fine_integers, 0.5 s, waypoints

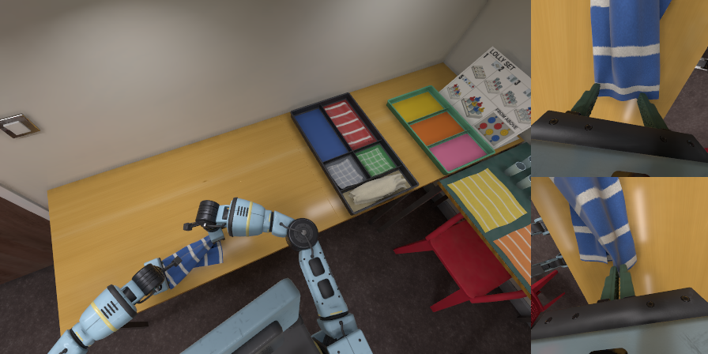R 577 -36 883, -8 0 -100, 100 0 -8, 5. L 532 199 845, 24 0 -97, -97 0 -24, 67. Base. Camera 251 -48 1943, 41 -22 -89, -41 -91 4
57717,-3569,88340,-21849,-21824,876,466,53240,19911,84540,-20874,20925,-2542,6713,0,0,0

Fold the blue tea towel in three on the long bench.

54758,-4004,86637,-21332,-21247,1900,227,53163,19996,84255,-20835,20943,-2471,6763,3,2,0
